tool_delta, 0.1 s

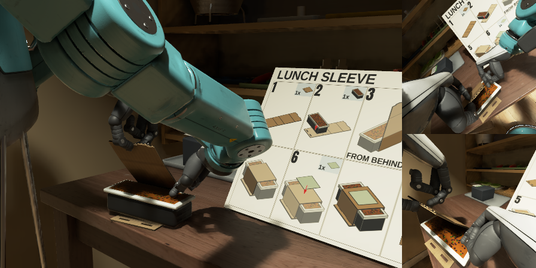R -46 257 775, -62 76 17, 25 0 97, 0, tips 21 44 80, 19 37 120, 6 44 74. L -120 178 766, -10 98 -14, -60 -18 -78, 2, tips 18 -35 109, 18 -59 109, 7 -45 63. Base. Camera 310, 0 19 98, 100 1 0

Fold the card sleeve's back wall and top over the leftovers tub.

R497497503500499500500t500500500i498509504m500500500 L500516506484501496501t500501498i500499499m500500500 B500500500
